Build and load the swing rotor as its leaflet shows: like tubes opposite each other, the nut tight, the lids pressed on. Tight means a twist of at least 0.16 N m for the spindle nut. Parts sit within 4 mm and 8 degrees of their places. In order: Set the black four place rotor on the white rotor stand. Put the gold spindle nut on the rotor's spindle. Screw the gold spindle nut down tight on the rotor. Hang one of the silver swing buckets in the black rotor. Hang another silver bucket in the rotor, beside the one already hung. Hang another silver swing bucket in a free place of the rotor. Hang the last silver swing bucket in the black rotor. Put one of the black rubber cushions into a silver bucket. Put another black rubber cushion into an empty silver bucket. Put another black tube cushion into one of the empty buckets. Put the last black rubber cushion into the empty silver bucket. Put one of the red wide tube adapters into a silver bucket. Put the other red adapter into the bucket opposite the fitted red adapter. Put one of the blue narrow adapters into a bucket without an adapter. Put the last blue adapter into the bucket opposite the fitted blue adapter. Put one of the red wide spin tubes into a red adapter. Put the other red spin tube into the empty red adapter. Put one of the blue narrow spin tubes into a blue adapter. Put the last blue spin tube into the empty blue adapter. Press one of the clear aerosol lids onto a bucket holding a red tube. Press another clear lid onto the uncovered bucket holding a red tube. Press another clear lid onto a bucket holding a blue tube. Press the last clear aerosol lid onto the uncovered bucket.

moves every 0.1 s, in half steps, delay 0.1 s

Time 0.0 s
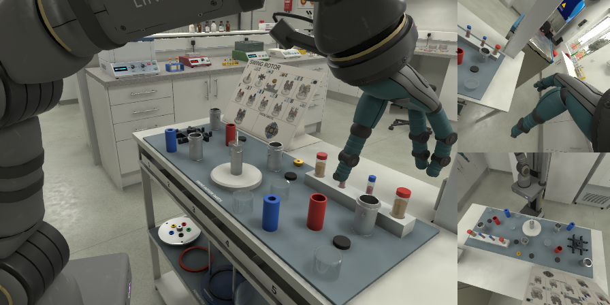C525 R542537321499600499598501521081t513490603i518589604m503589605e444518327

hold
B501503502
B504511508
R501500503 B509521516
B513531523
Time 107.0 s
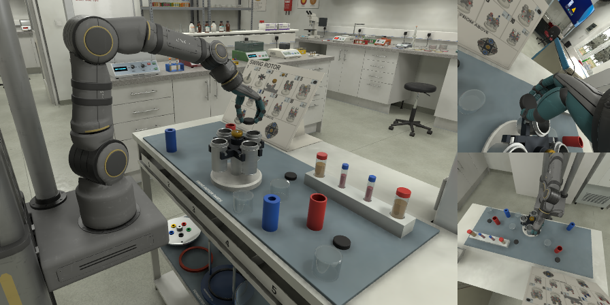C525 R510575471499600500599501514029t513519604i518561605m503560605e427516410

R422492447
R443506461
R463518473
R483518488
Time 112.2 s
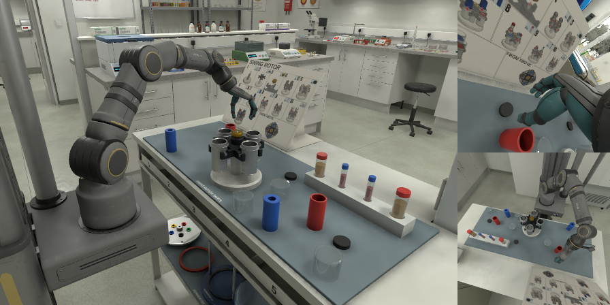C525 R512593525498600499600502500047t513510605i518569606m503570605e444536455

R504556502502506499500
R504532499
hold
hold
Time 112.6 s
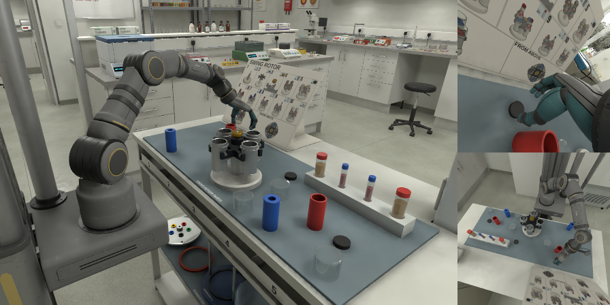C525 R513601525499600499600501497047t513510605i518569606m503570605e444538458

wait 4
R500498497
hold
hold
hold
R499518498
R496536498
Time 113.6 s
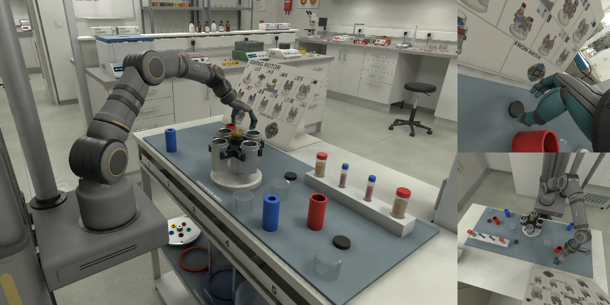C525 R513602525499600499600501497047t513510605i518569606m503570605e444538458

R496546498
R499542498
R502532499
R502522499t500503500i500498500m500497500
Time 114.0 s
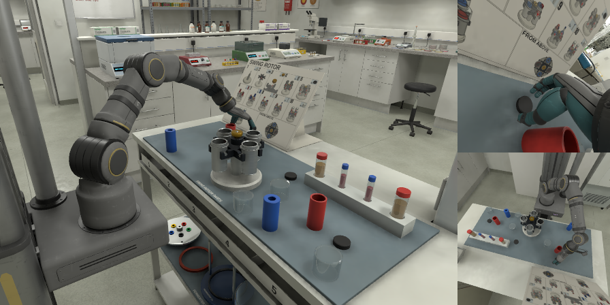C525 R512610525499600499600501497047t513510605i518569606m503570605e444540459

R502512499t500509500i500492500m500491500
R502506499t500512500i500489500m500488500
Rt500502500i500498500m500499500
Rt500507499i499495499m500497499
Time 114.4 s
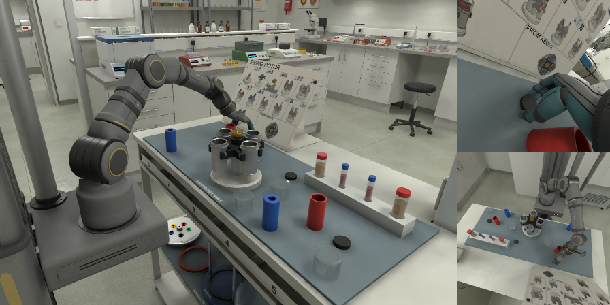C525 R512611525499600499600501497032t513517605i518562606m503561606e444541460

Rt501510497i499494498m500497498
Rt501512497i500492498m500494499
Rt501507499i500495499m500497500
R500496497t500507499
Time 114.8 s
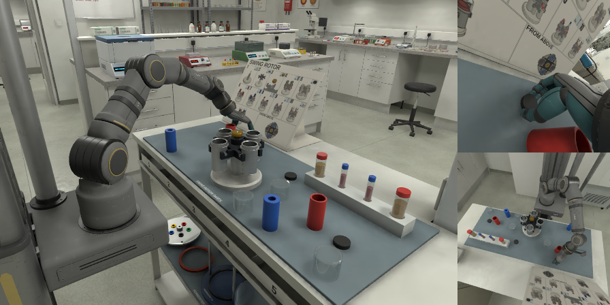C525 R512611525499600499600501497029t513519604i518561605m503561605e444541460

R500478497
R502456499
R500430497500504500500
R501414492498508501500
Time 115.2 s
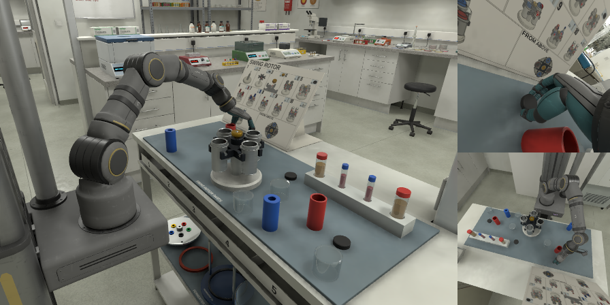C525 R512605525499600499600501497030t513519604i518561605m503561605e443539458

R502400478498510501500
R504396461500510500500
R507404438500508500500t500509498i500494499m501496499
R509420418500508500500t500508498i500495499m501497499
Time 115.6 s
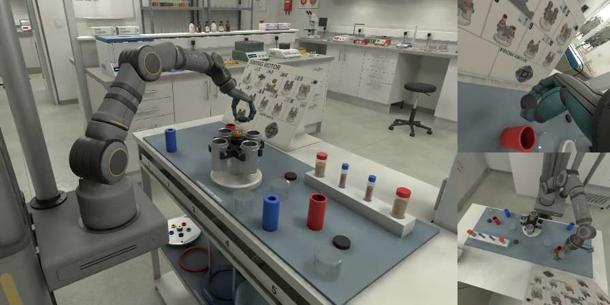C525 R512586518499600500600501491030t513519604i518561605m503561605e442532452

R511442402498510501500t501509498
R512458390498510501500t501510498i499494499m500496499
R511470386498510501500
R511478383500510500500
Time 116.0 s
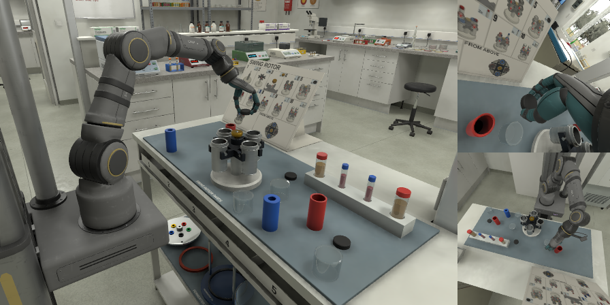C525 R514577499499600499599501485029t513519604i518561605m503561605e438523439

R513480382500510500500
R513480382498510501500
R513482385498510501500
R512486390498510501500
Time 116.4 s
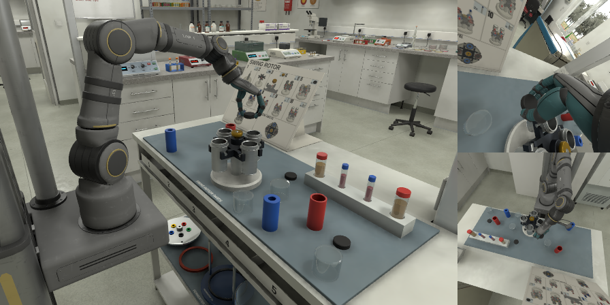C525 R516574477499600500598501479029t513519604i517561605m503561605e434518425

R511494402498510501500
R508502417497508500500
R505514439498508501500
R504522461
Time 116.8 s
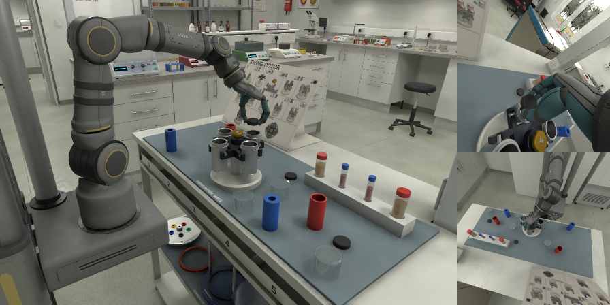C525 R518574461498600499596501473029t513519604i517561605m503561605e430517416

R503518482500504500500t501509499i500495499
R502508493t500507499i500496499m500497499
hold
hold
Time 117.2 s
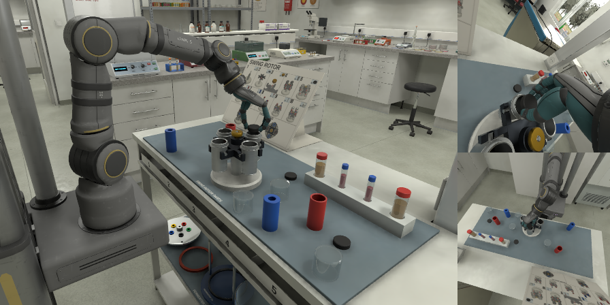C525 R518576458499600499596501472030t513519605i518561605m503561605e430517415

hold
hold
hold
R501500502
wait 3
R503502500t500506499
R501506502t500505499i500497500m500498499
R501508502t500504499i500498500
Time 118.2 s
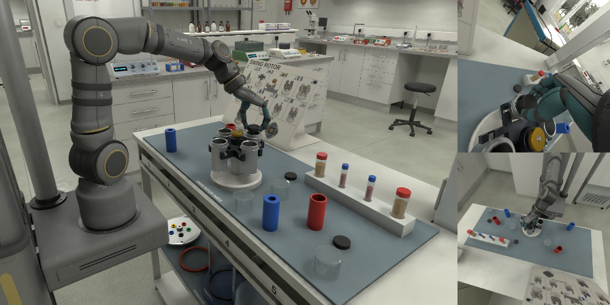C525 R518576459499600499596501472030t513518605i518561605m503561605e430517416

R500508500
R502506499
hold
Rt500503500i500498500
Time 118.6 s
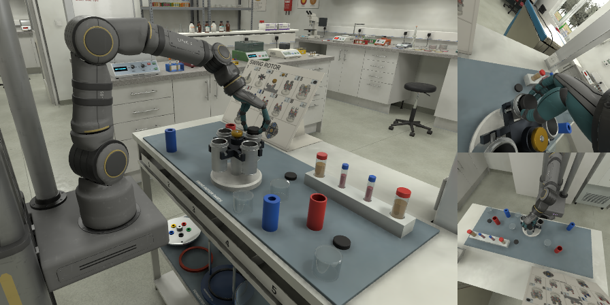C525 R518578459499600499596501471030t513518604i518561605m503561605e430517416

hold
Rm500499500
Rt500503500i500499500
Rt500501500
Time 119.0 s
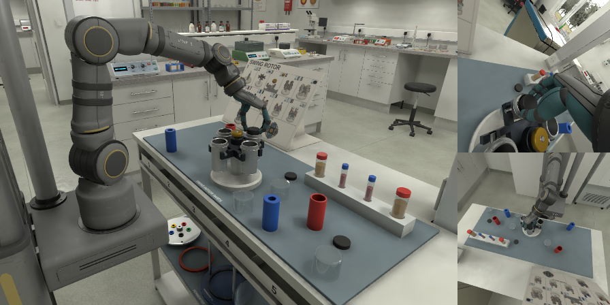C525 R518578459498600499596501472031t512517605i518561606m503561605e430517416

Rt500499500i500501500m500501500
Rt500499500i500502500
Rt500498500i500503500m500502500
Rt500497500i500503500m500503500
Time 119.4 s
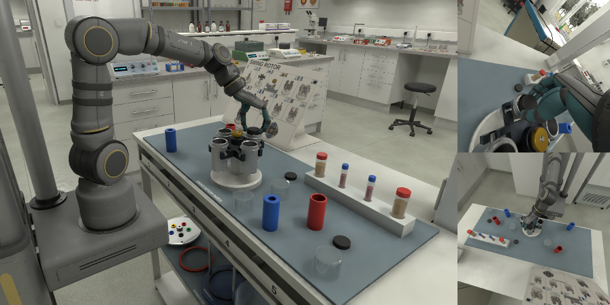C525 R518578459499600499596501472033t512516605i518562606m503562605e430517416

Rt500495500i500505500m500505500
hold
Ri500502500
hold
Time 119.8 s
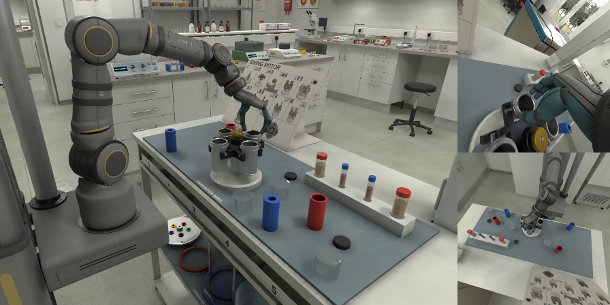C525 R518578459499600499596501472043t512512605i518567606m503567605e430517416

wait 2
R503470500
R503446500
R502452499
hold
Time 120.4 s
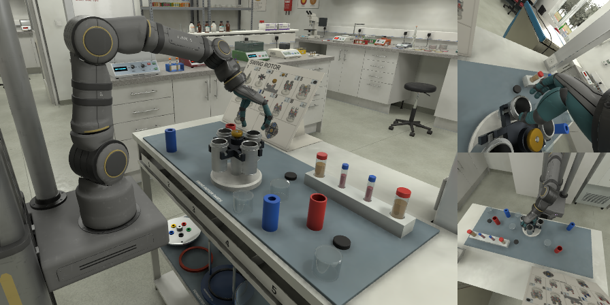C525 R518572459499600499596501472043t512511605i518567606m503567605e430516415

hold
hold
B500499500
B500491500
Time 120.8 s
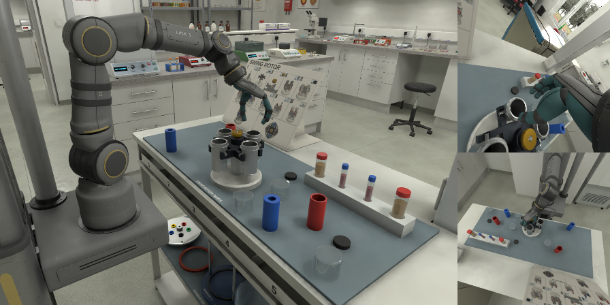C525 R518570458499600499596501472043t512511605i518567606m503567605e430516415

B500476500
B500461500
B501451500
B501449500
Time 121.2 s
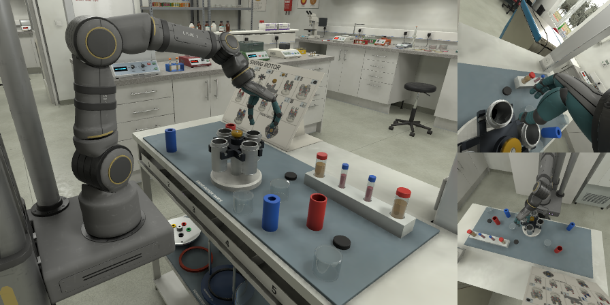C525 R527570446499600499596501471043t512511605i518567606m503567605e438516403

B501453500
B500464500
R500498503 B500479500
hold
